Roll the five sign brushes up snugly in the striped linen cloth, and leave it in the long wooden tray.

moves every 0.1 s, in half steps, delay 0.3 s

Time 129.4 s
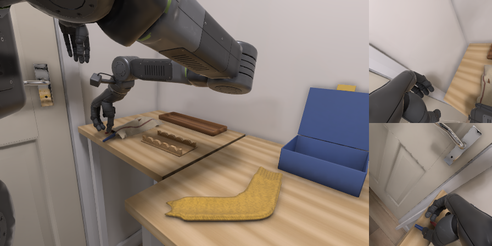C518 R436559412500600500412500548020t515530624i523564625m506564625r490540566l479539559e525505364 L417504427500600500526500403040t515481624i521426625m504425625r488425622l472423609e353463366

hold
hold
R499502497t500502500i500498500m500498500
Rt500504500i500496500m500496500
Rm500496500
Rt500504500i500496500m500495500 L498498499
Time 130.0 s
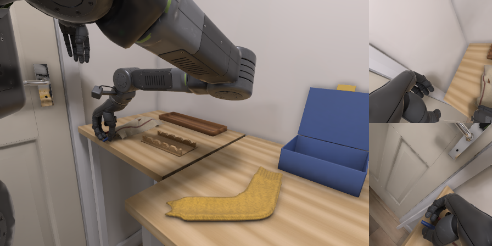C518 R436566411500600500413500549020t515530624i523564625m506564625r490540566l479539559e525508362 L417504427500600500526500403040t515481624i521426625m504425625r488425622l472423609e353463366

Rt500505500i500496500m500495500
Rt500505500i500496500m500495500
Rt500506500i500496500m500495500
Rt500508499i500496500m500495500
Rt500509499i500496500m500495500
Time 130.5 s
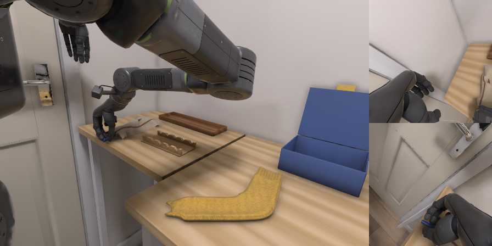C518 R436566411501600500413501549012t515531625i524558625m506557625r490540566l479539559e525508362 L417504427500600500526500403040t515481624i521426625m504425625r488425622l472423609e353463366

Rt500504499i500495500m500500499
Rt500507498i500499500m500498499
Rt500511497i499499499m500496498r500500497l500500498
hold
Rr500500497l500500497
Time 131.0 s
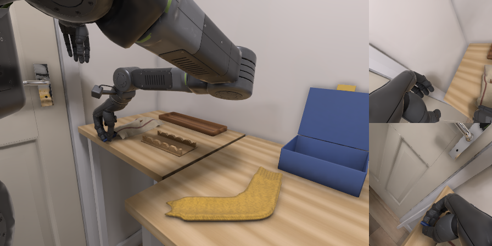C518 R436565411501600500413501549006t515533626i524553626m506554626r490540566l479539559e525508362 L417504427500600500526500403040t515481624i521426625m504425625r488425622l472423609e353463366

Rr500500497
Rm499495498r500500497l501501498
Ri500498499l501501498
hold
Rr500501498l500501498
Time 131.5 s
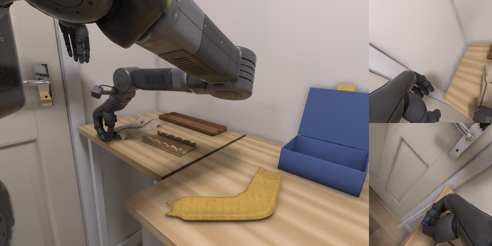C518 R436565411501600500413501549005t515534625i523553625m507554626r490540562l479539556e525508362 L417504427500600500526500403040t515481624i521426625m504425625r488425622l472423609e353463366

hold
R496502495
R493500489
R489500484
R488498478
R487498475
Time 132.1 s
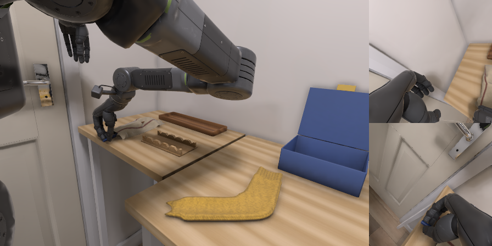C518 R436565411501600500413501549004t515534625i523553624m506553626r490541559l479541553e525508362 L417504427500600500526500403040t515481624i521426625m504425625r488425622l472423609e353463366

R487498473
R487496475
R486496477
R487496480
R488496481
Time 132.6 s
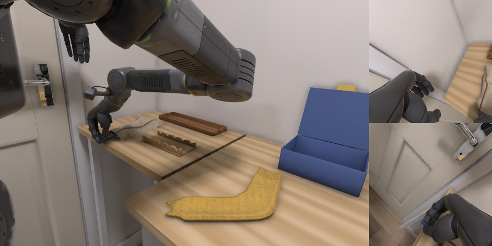C518 R434566406500600500413500549004t515535625i523553625m506554626r490541559l479541553e525509362 L417504427500600500526500403040t515481624i521426625m504425625r488425622l472423609e353463366

hold
R497498493
hold
hold
Ri500499500m500494497r500501500
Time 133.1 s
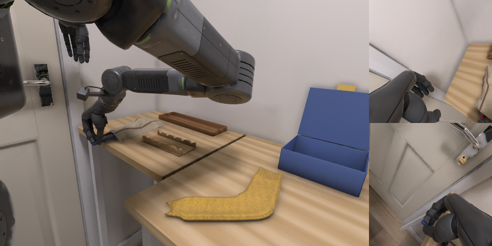C518 R431565403500600500413500549004t515535625i523553625m506554626r490541559l479541553e524510362 L417504427500600500526500403040t515481624i521426625m504425625r488425622l472423609e353463366

hold
hold
hold
hold
hold
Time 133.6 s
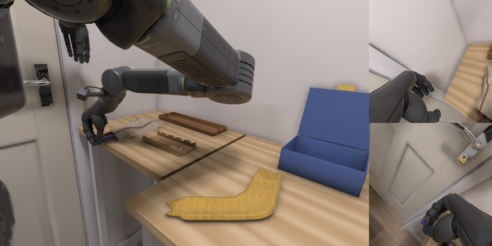C518 R431565403500600500413500549004t515535625i524554625m507554626r490541559l479541553e524510362 L417504427500600500526500403040t515481624i521426625m504425625r488425622l472423609e353463366

hold
Rt500505499
Rm499500500
Rl500499501
Rr500500501
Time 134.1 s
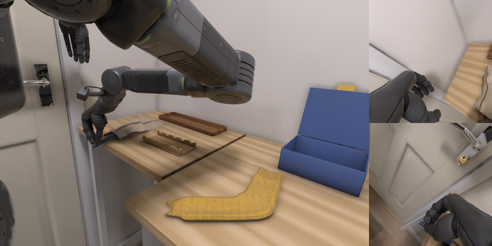C518 R431565403500600500413500549000t516540624i523553625m507550624r490542559l479541553e524510362 L417504427500600500526500403040t515481624i521426625m504425625r488425622l472423609e353463366

Rt500502499m500499500
hold
hold
hold
hold
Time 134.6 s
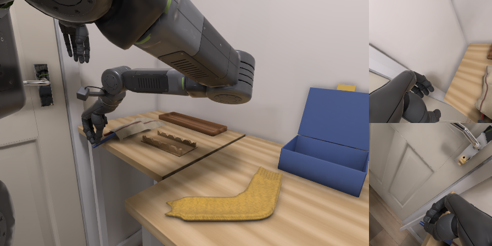C518 R431565403500600500413500549000t516541624i523553625m506551625r490541560l478540554e524510362 L417504427500600500526500403040t515481624i521426625m504425625r488425622l472423609e353463366

hold
R496494500496500502500
R494490501492500505500
R491486506489500507500
R490484508486500508500
R489484510486500508500
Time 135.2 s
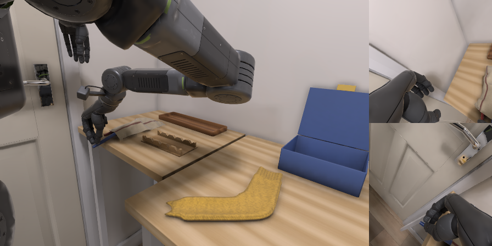C518 R431565403500600498413500549000t516541624i523553625m506551625r490541560l478540554e524510362 L417504427500600500526500403040t515481624i521426625m504425625r488425622l472423609e353463366

R490484508489500507500
R493486507489500507500
R496488510490500505500t500503499i500499500
R503492511m500499499
R507496511r500500499
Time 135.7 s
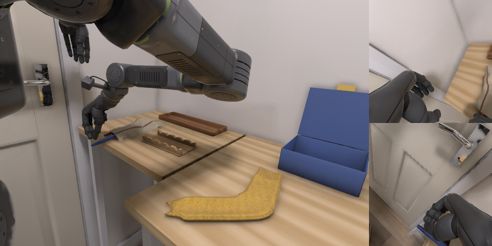C518 R429562405494599488413500549000t516541624i523553625m506551625r490541560l478540554e523509364 L417504427500600500526500403040t515481624i521426625m504425625r488425622l472423609e353463366

R510498514t500502500
R511498516m500499500
R512498519r500500501
R513500517t500502499
R511498516t500503499i500498500
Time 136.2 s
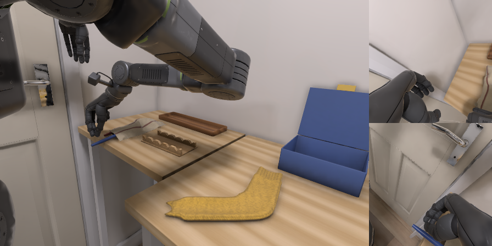C518 R430561408492598484413501549000t516541624i524552625m506550624r490541560l478540554e522509365 L417504427500600500526500403040t515481624i521426625m504425625r488425622l472423609e353463366

R510498514m500498499
R505498508
hold
R498498499
hold
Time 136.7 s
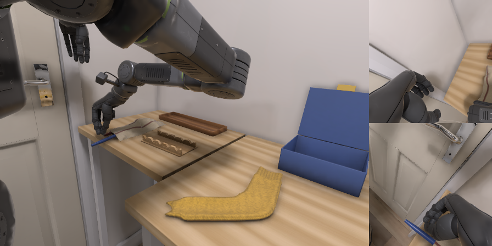C518 R433561412492598484413501549000t516541624i524552625m506550625r490541560l478540554e522508365 L417504427500600500526500403040t515481624i521426625m504425625r488425622l472423609e353463366

hold
R499498494503502499500t500501500i500500499m500499500l501500501
R497498489507506497500t500496500i501506500m500506500r500500502l500500502
R496500483510508492500t499489501i501511501m500512501r499500503l500499504
R492500479514510490500t499488500i500513500m500514500r499501503l500499504
R492500476516512489500i499509500r500500502
R492500476516514489500m500505500r500500502
